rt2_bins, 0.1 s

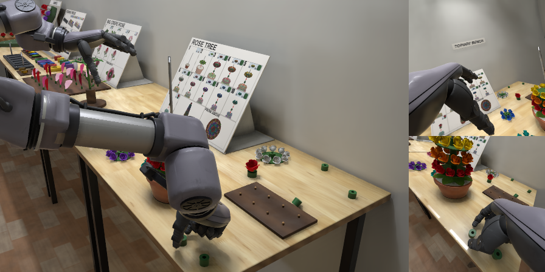R 410 -323 21, -22 30 -93, 92 37 -10, 16, tips 15 24 125, 22 68 126, 5 44 74, -11 40 66, -27 38 59. L 462 115 256, 45 -49 -75, -82 11 -56, 96, tips 15 12 123, 26 -105 124, 5 -106 125, -16 -106 122, -40 -102 103. Base. Camera 124 -822 468, 51 77 -39, 84 -55 0

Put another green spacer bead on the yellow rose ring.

0 128 128 127 128 128 128 212 128 128 128 128 128 128 128 128 128 128 128 128 128 128 128 128 128 128 128 128 128 0 128 128 128 128 128 128 128 128 128 128 128 128 128 128 128 128 128 128
